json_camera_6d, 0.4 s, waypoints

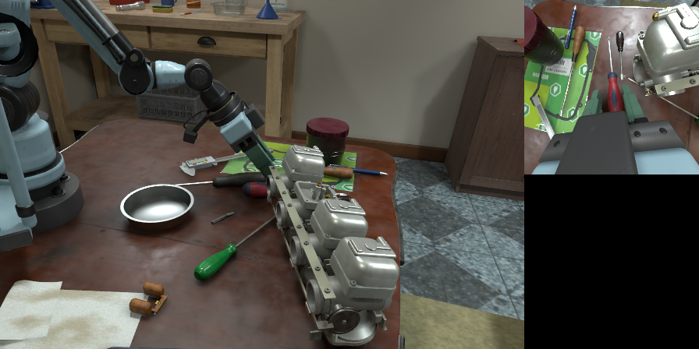R 11 -20 770, 56 70 44, 10 47 -87, 40. Camera 424, 3 -88 -48
{"arm": {"position": [0.011, -0.020, 0.770], "rotation": [0.825, -0.530, -0.196, 0.097, 0.475, -0.875], "gripper": 0.040}}

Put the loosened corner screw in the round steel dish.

{"arm": {"position": [0.028, -0.092, 0.673], "rotation": [0.864, -0.432, 0.258, 0.420, 0.336, -0.843], "gripper": 0.013}}
